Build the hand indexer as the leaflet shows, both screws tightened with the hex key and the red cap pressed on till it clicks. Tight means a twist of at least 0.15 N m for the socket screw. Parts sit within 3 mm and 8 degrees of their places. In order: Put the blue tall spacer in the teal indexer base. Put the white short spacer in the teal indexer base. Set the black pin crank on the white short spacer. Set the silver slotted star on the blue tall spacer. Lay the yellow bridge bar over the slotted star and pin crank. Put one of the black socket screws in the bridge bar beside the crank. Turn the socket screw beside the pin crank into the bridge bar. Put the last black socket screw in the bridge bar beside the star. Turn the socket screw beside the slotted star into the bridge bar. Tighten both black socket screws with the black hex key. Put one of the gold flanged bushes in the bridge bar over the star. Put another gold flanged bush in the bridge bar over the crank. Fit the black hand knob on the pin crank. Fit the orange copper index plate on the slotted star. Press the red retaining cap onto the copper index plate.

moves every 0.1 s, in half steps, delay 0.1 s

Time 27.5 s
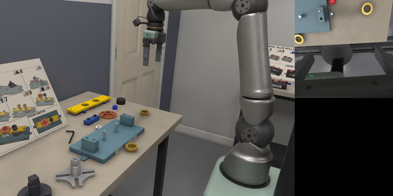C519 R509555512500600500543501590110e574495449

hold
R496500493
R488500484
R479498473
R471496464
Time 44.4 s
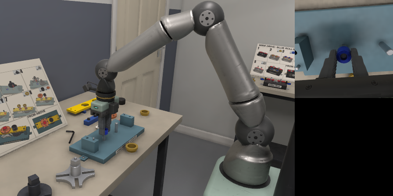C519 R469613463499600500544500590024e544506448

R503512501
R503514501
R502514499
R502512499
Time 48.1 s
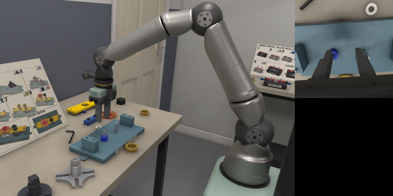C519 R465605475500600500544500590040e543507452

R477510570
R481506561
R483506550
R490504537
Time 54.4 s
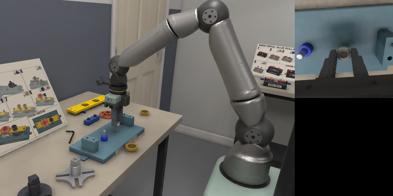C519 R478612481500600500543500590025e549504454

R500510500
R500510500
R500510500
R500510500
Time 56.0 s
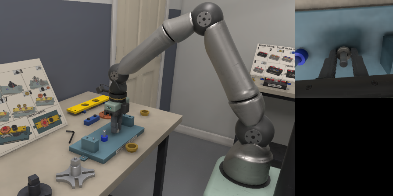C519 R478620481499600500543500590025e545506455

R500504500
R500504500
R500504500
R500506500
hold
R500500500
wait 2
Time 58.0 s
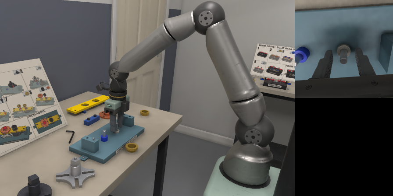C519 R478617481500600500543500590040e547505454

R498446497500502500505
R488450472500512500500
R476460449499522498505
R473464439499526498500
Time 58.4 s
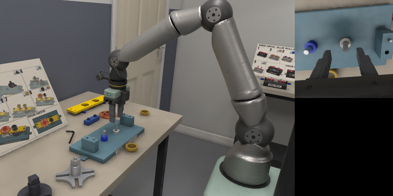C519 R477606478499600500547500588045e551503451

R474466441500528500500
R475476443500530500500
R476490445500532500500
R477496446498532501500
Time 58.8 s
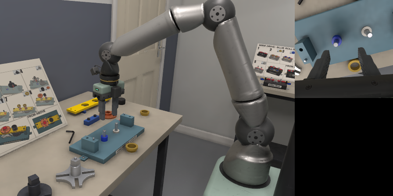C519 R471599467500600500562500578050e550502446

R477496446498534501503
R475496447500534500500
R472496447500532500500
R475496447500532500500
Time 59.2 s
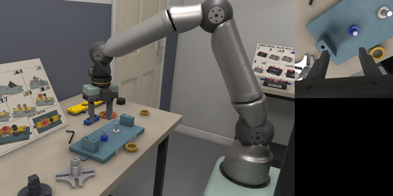C519 R465598453500600500582500557053e547503441

R475496447500534500500
R476496445500534500500
R477496446500532500503
R475498447500532500500
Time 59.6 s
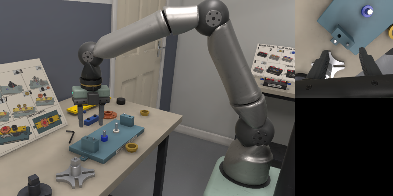C519 R460597441500600500594500534053e544505436

R475498447500534500505
R474496446500534500500
R476494445501532502500
R474498446499532503500
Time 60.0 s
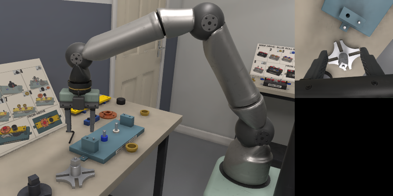C519 R454596429500600500600500508058e539508431

R474498446498534501500
R475498447500534500500
R474498446500532500503
R475496447500532500500
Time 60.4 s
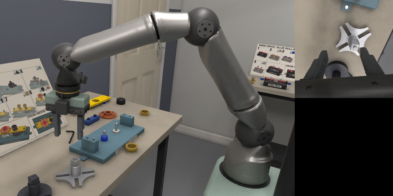C519 R449595417500600500598500482058e535511425

R476494449500534500500
R477496446500534500500
R476496445500532500500
R475496447500532500500
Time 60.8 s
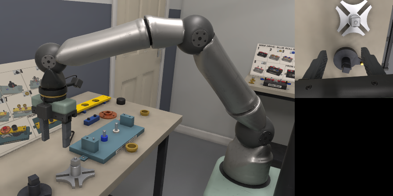C519 R443594405500600500590500457061e530516418

R475498447500532500503
R478500452498528501500
R483502461501524502500
R488500472501518502500
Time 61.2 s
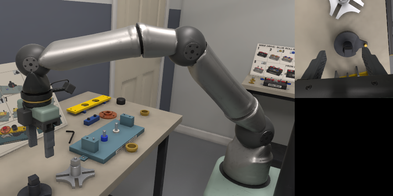C519 R438594393500600500578500437064e525523412

R492500479500512500500
R495498491
hold
R500500500
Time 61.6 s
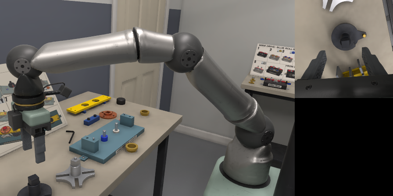C519 R436593389500600501571501430064e523526409

hold
R500500500500500500496
R500508500
R499516498500500500495
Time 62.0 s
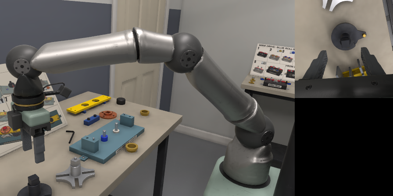C519 R436594389500600501571500430060e523526409

R498524497498498501494
R500532496498498501495
R500540496500498500500
R499546494500498500495
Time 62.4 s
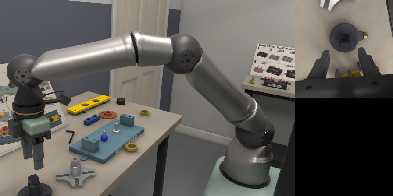C519 R436600388500600500572500430050e523527409

R499544498
R501538502500500500495
R501530502
R500524500
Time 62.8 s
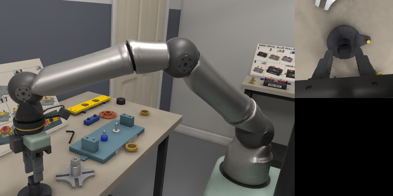C519 R435608388500600500572500431040e521529408

R500518500
R500512500
R500506500
hold
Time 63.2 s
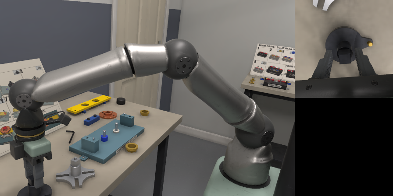C519 R436612388500600500572500431040e520530407

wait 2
R501500497500500500490
R501500495
R500500496
hold
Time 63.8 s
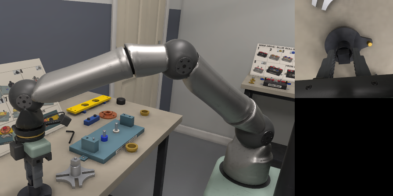C519 R436613387500600500572500431030e520530407

hold
R500500500500500500470
hold
hold
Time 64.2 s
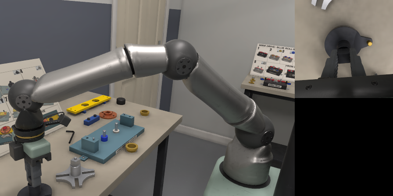C519 R435613387500600500572500431020e520530407

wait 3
R502490499
R501480497
R501462497
R500450500
R501432502
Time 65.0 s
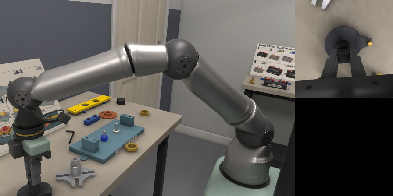C519 R436610386500600500572500431020e521530407

R498424501
R498424501
R501432506500498500500
R509446523501492502500
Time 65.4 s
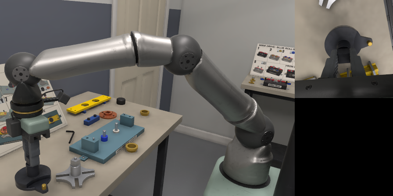C519 R436597387500600500572500431020e523527408

R518462538501486502500
R522472545500482500500
R521472543500480500500
R524480547500476500500
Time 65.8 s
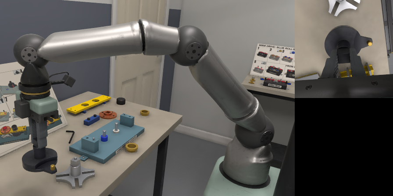C519 R439587394500600501579501438020e527521412

R524490551500470500500
R523496554500466500500
R524496551499466498500
R524494551499468498500
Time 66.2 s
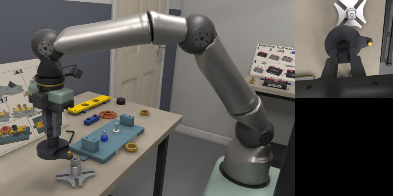C519 R444586405499600501590501457020e532514418

R525494553500468500500
R526494554500466500500
R525494553500466500500
R522496552500466500500
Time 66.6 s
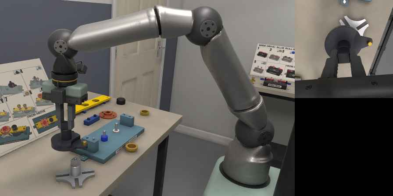C519 R449586417500600500598500482020e537510425

R525496553500466500500
R524494555500468500500
R523492554500468500500
R525494553500466500500
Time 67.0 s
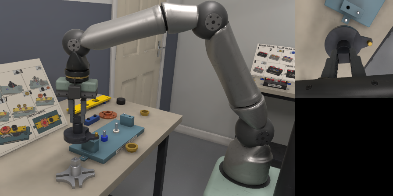C519 R454587429499600500600501508020e542506430

R525494553500466500500
R524494555500466500500
R523494554500466500500
R525494553502468499500
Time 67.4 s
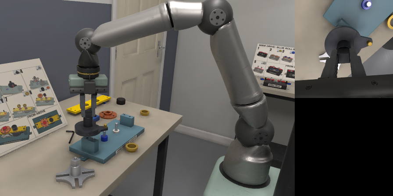C519 R459587441499600500594501535020e546503436

R525494553502468499500
R523496554500466500500
R522496552500466500500
R525494553500468500500
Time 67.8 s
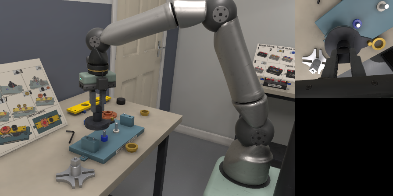C519 R464587451500600500584500555020e550502440

R527492552500466500500
R529494552500466500500
R527496552500468500500
R525496553500468500500
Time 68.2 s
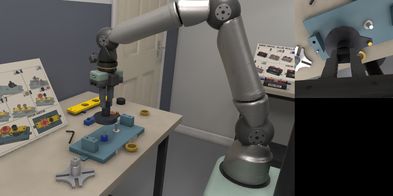C519 R470587463500600500566500575020e554500444

R523496554500468500500
R527508556500480500500
R528520553
R515528533
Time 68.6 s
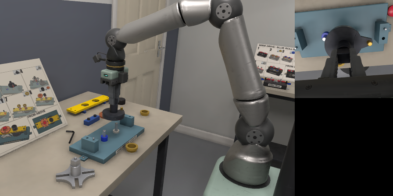C519 R475588475499600500546501589020e556500447

R502528508
R499516498
hold
hold
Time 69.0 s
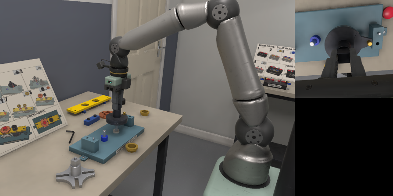C519 R478595481500600500546501589020e555501449

hold
hold
R502498499
R500504500
R500506500
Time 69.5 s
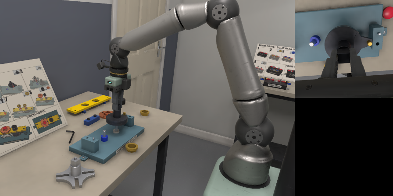C519 R478596481500600500546501589020e555501449

R500504500
R502502499
R502502499
R502504499
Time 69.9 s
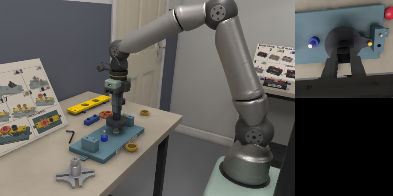C519 R478598481500600500546501589020e554501450

R500504500
R501504502
R503502501
R503502501
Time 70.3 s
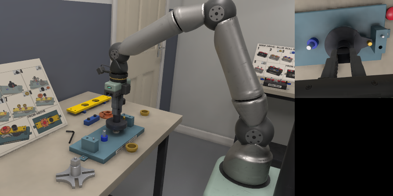C519 R478601481500600500546501589020e553501450

R503504501
R503506501
R503504501
R502504499
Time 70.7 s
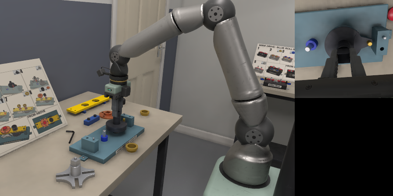C519 R478603481499600499546501589020e552502450

R502504499
R503502501
hold
R503496501
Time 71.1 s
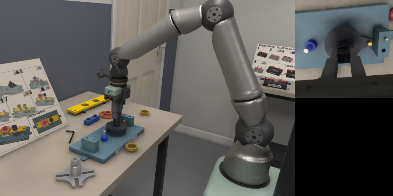C519 R478605481499600499546501589020e551502451

R503496501
R503498501
R503498501
R503498501
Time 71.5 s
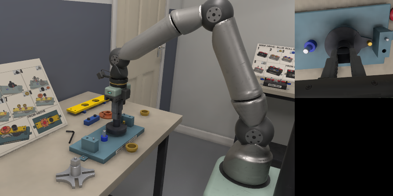C519 R478605481499600499546501589020e551502451

hold
R501498502
R501500502
R503502501
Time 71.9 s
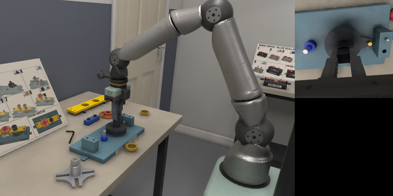C519 R478606481499600499546501589020e551502451

hold
R500494500
hold
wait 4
R503500501500500500520
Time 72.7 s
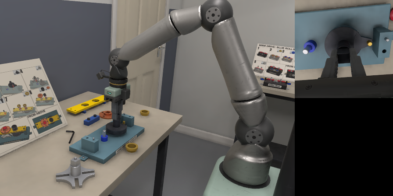C519 R478606481500600499546501589020e551503451

hold
hold
hold
hold
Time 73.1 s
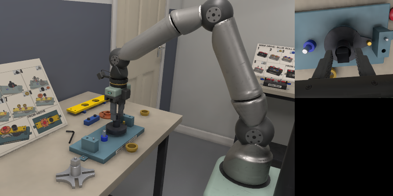C519 R478606481500600500546501589040e551502451

hold
R500470500
R497444495500500500503
R489448470
R479468442
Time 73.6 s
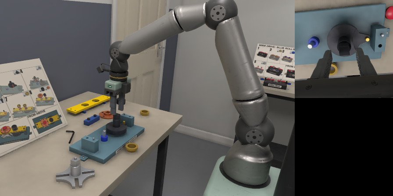C519 R477598480499600500546501589043e553501450

R476486430
R477502427
R473510425
R472510423
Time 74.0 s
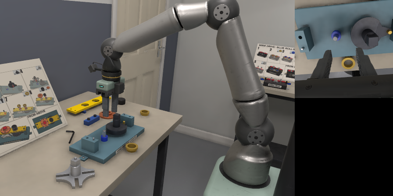C519 R472596464500600500546500589043e553501445

R473508425
R476508426
R477508423500498500500
R476508421
